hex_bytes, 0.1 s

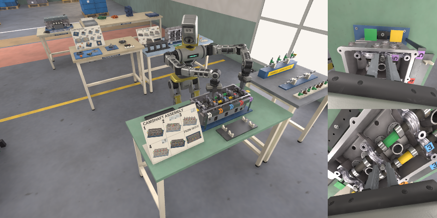R 362 850 1201, 0 100 0, 100 0 -2, 18. L 647 851 1347, 0 100 0, 29 0 -96, 18. Base. Camera 1042, -2 62 78, 100 3 0

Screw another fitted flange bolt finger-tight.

80080280680080153AD6B8008008008057FF539D6B800800800
